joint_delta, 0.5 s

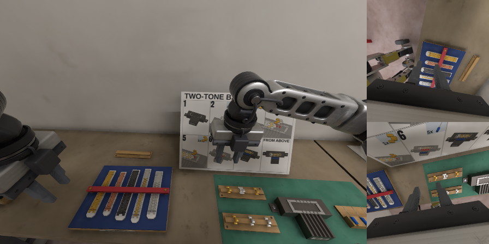R joints 75 64 -67 133 -88 101 88, 319 -229 151, 0 0 -100, -35 -94 0, 39. L joints 100 55 -91 124 -81 93 140, 355 191 174, 0 0 -100, 94 -34 0, 30. Torso joints 377. Base. Camera 123 -28 465, 76 -26 -59, -32 -95 0

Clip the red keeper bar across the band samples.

done
